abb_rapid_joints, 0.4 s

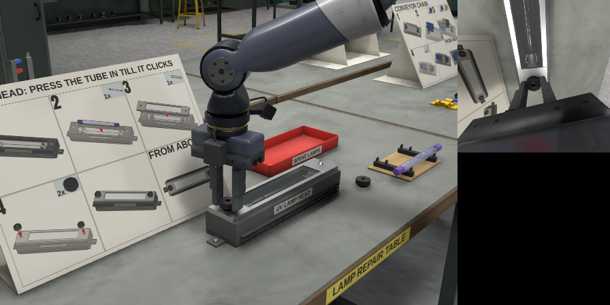R joints 8 49 65 0 65 -69, 606 -77 920, 0 0 -100, -87 49 0, 28. Torso joints 496. Base. Camera 549 700 1316, 7 -93 -37, -100 -7 0
MoveAbsJ [8.1,49.2,65.4,0.2,65.3,-68.8], vmax, fine, tool0;
g_MoveTo 28.1;
Set_torso [496.4];
Set_base [0.0,0.0,0.0];

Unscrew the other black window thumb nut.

MoveAbsJ [8.3,49.0,65.4,0.1,65.7,-118.0], vmax, fine, tool0;
g_MoveTo 0.0;
Set_base [0.1,-0.1,0.0];
